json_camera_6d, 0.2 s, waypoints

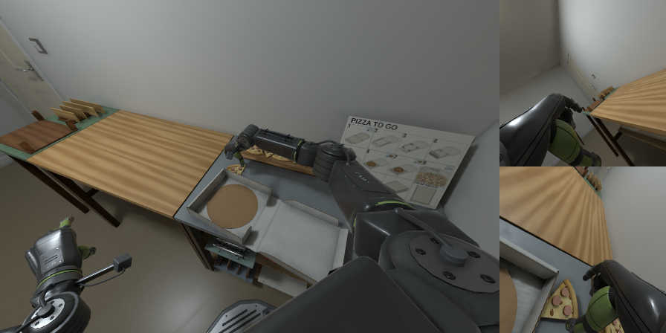R -70 -27 817, 9 62 78, -78 -44 44, 50, tips 15 2 124, 15 91 126, 6 44 74, -10 40 66, -21 39 59. L -440 179 448, -46 12 88, 46 88 12, 57, tips 15 2 125, 15 -96 126, 6 -44 74, -10 -40 66, -21 -39 60. Base. Head -26 45. Camera 1447, 0 -71 -71
{"right": {"position": [-0.070, -0.027, 0.817], "rotation": [-0.620, 0.648, -0.442, -0.780, -0.444, 0.442], "gripper": 0.050, "thumb": [0.015, 0.002, 0.124], "index": [0.015, 0.091, 0.126], "middle": [0.006, 0.044, 0.074], "ring": [-0.010, 0.040, 0.066], "little": [-0.021, 0.039, 0.059]}, "left": {"position": [-0.440, 0.179, 0.448], "rotation": [0.757, -0.461, 0.463, 0.460, 0.879, 0.123], "gripper": 0.057, "thumb": [0.015, 0.002, 0.125], "index": [0.015, -0.096, 0.126], "middle": [0.006, -0.044, 0.074], "ring": [-0.010, -0.040, 0.066], "little": [-0.021, -0.039, 0.060]}, "base": [0.000, 0.000, 0.000], "head": [-0.449, 0.785]}

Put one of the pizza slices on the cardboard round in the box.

{"right": {"position": [-0.069, -0.018, 0.828], "rotation": [-0.621, 0.647, -0.442, -0.779, -0.445, 0.443], "gripper": 0.057, "thumb": [0.015, -0.002, 0.124], "index": [0.015, 0.096, 0.126], "middle": [0.006, 0.044, 0.074], "ring": [-0.010, 0.041, 0.065], "little": [-0.022, 0.039, 0.059]}, "left": {"position": [-0.441, 0.179, 0.449], "rotation": [0.757, -0.461, 0.463, 0.460, 0.879, 0.123], "gripper": 0.057, "thumb": [0.015, 0.002, 0.125], "index": [0.015, -0.096, 0.126], "middle": [0.006, -0.044, 0.074], "ring": [-0.010, -0.041, 0.066], "little": [-0.021, -0.039, 0.060]}, "base": [0.000, 0.000, 0.000], "head": [-0.450, 0.785]}
